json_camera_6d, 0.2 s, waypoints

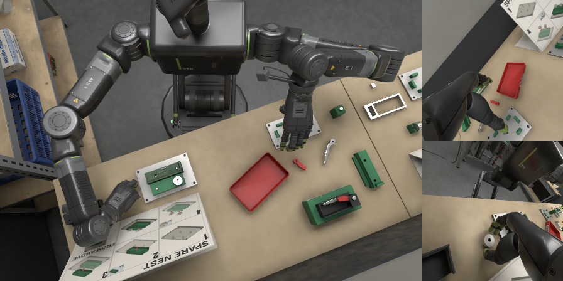R -285 187 968, 0 23 97, 43 -88 21, 41, tips 15 19 125, 24 75 126, 6 75 125, -10 40 62, -22 40 57. L 211 -37 837, 0 23 97, -1 -97 23, 96, tips 15 12 123, 21 -106 124, 4 -106 125, -13 -107 122, -28 -104 102. Base. Camera 1009, 0 -23 -97
{"right": {"position": [-0.285, 0.187, 0.968], "rotation": [-0.904, -0.417, 0.097, 0.428, -0.879, 0.209], "gripper": 0.041, "thumb": [0.015, 0.019, 0.125], "index": [0.024, 0.075, 0.126], "middle": [0.006, 0.075, 0.125], "ring": [-0.010, 0.040, 0.062], "little": [-0.022, 0.040, 0.057]}, "left": {"position": [0.211, -0.037, 0.837], "rotation": [-1.000, 0.005, -0.003, -0.005, -0.972, 0.233], "gripper": 0.096, "thumb": [0.015, 0.012, 0.123], "index": [0.021, -0.106, 0.124], "middle": [0.004, -0.106, 0.125], "ring": [-0.013, -0.107, 0.122], "little": [-0.028, -0.104, 0.102]}, "base": [0.000, 0.000, 0.000]}

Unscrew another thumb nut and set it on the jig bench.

{"right": {"position": [-0.285, 0.187, 0.968], "rotation": [-0.904, -0.416, 0.097, 0.428, -0.879, 0.209], "gripper": 0.041, "thumb": [0.015, 0.018, 0.125], "index": [0.024, 0.075, 0.126], "middle": [0.006, 0.075, 0.125], "ring": [-0.010, 0.040, 0.066], "little": [-0.022, 0.040, 0.059]}, "left": {"position": [0.211, -0.037, 0.837], "rotation": [-1.000, 0.004, -0.003, -0.005, -0.972, 0.233], "gripper": 0.096, "thumb": [0.015, 0.012, 0.123], "index": [0.021, -0.106, 0.124], "middle": [0.004, -0.106, 0.125], "ring": [-0.013, -0.107, 0.122], "little": [-0.028, -0.104, 0.102]}, "base": [0.000, 0.000, 0.000]}
